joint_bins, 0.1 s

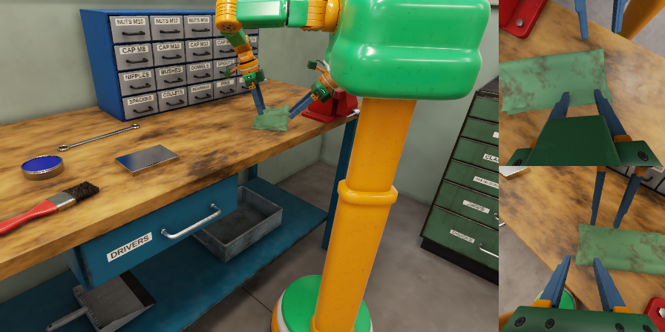R joints 46 2 -97 109 -153 58 28, 203 187 945, 8 67 -73, 99 -12 0, 41. L joints 85 88 -113 105 104 -60 -93, 265 290 935, -4 -33 -94, -98 19 -2, 44. Torso joints 900. Camera -830 361 1293, 88 -3 -48, -1 -100 4

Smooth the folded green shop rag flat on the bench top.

126 121 127 116 128 125 127 131 125 141 128 141 114 131 135 140 128
